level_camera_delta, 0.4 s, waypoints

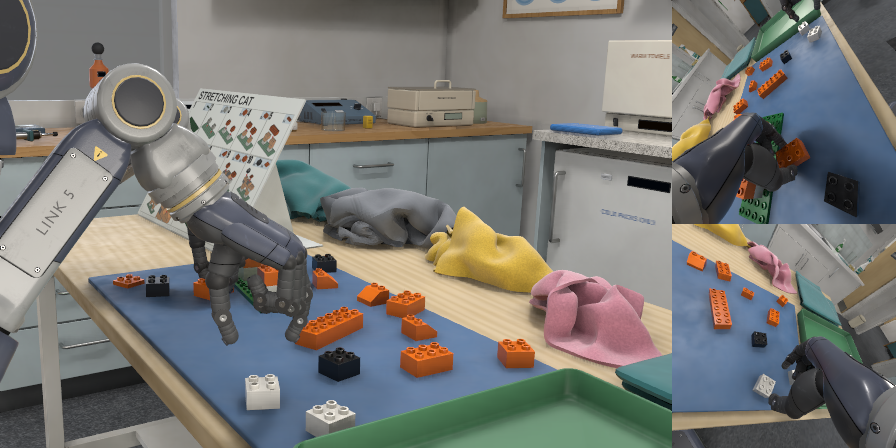R -65 254 682, 0 100 0, 99 0 16, 27, tips 15 18 124, 15 76 125, 6 44 75, -10 40 66, -22 39 60. L -159 308 1015, 0 100 0, -80 0 60, 15, tips 15 -25 124, 15 -67 126, 7 -44 68, -10 -40 59, -21 -40 54. Base. Camera 338, 0 22 98, 100 -2 0

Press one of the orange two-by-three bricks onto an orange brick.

R500500499500500500501t500499500i500500500m500500499r500500500l500499500 L502453505499500500485t501489498i501510497m500500496r500499498l500499497 B501500500
